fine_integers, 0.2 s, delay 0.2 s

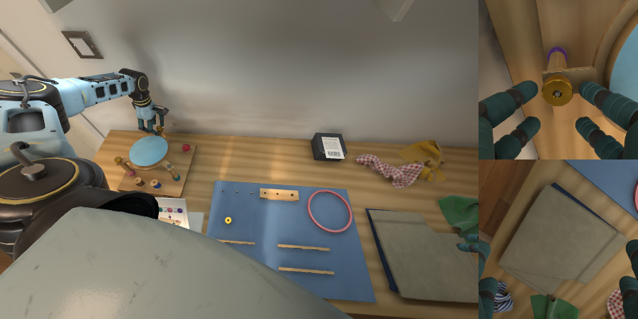R 377 -440 283, 0 0 -100, 50 87 1, 112, tips 19 -66 131, 19 66 131, -19 66 131, -19 -66 131. L 409 607 139, -3 7 -100, -97 -26 1, 34, tips 19 25 131, 19 -25 131, -19 -24 131, -19 24 131. Base. Head 29 57. Camera 113 33 718, 47 26 -84, 48 -88 0
37720,-43989,28256,8068,30329,73,11170,1857,-6587,13115,1857,6573,13120,-1857,6572,13121,-1857,-6573,13120,40917,60719,13922,-24583,18861,1069,3396,1872,2505,13065,1857,-2511,13128,-1857,-2436,13122,-1857,2424,13134,0,0,0,4999,10005

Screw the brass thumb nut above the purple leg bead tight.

37778,-43980,28231,8069,30330,57,11170,1857,-6583,13117,1857,6567,13123,-1857,6567,13123,-1857,-6567,13123,41156,60901,13779,-23642,19827,1075,3363,1874,2595,13096,1857,-2458,13122,-1857,-2458,13117,-1857,2445,13129,-4,8,5,4994,9979
